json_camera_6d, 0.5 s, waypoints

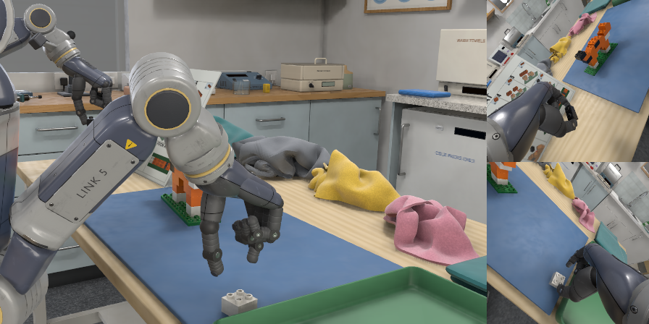R -10 117 672, -3 97 22, 74 -13 66, 26, tips 15 19 125, 15 76 126, 6 44 74, -10 40 66, -21 39 59. L -332 -97 1228, -1 98 21, -100 -1 -1, 15, tips 15 -26 125, 15 -68 126, 7 -45 62, -10 -43 56, -22 -42 51. Base. Camera 338, 2 -98 -22
{"right": {"position": [-0.010, 0.117, 0.672], "rotation": [-0.670, -0.182, 0.720, 0.742, -0.128, 0.658], "gripper": 0.026, "thumb": [0.015, 0.019, 0.125], "index": [0.015, 0.076, 0.126], "middle": [0.006, 0.044, 0.074], "ring": [-0.010, 0.040, 0.066], "little": [-0.021, 0.039, 0.059]}, "left": {"position": [-0.332, -0.097, 1.228], "rotation": [0.009, 0.214, -0.977, -1.000, -0.010, -0.012], "gripper": 0.015, "thumb": [0.015, -0.026, 0.125], "index": [0.015, -0.068, 0.126], "middle": [0.007, -0.045, 0.062], "ring": [-0.010, -0.043, 0.056], "little": [-0.022, -0.042, 0.051]}, "base": [0.000, 0.000, 0.000]}

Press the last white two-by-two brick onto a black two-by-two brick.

{"right": {"position": [-0.007, 0.147, 0.672], "rotation": [-0.667, -0.179, 0.723, 0.744, -0.125, 0.656], "gripper": 0.025, "thumb": [0.015, 0.019, 0.125], "index": [0.015, 0.076, 0.126], "middle": [0.006, 0.044, 0.074], "ring": [-0.010, 0.040, 0.066], "little": [-0.021, 0.039, 0.059]}, "left": {"position": [-0.332, -0.096, 1.228], "rotation": [0.009, 0.214, -0.977, -1.000, -0.010, -0.012], "gripper": 0.001, "thumb": [0.016, -0.035, 0.123], "index": [0.017, -0.057, 0.123], "middle": [0.007, -0.044, 0.063], "ring": [-0.010, -0.044, 0.055], "little": [-0.021, -0.041, 0.051]}, "base": [0.000, 0.000, 0.000]}
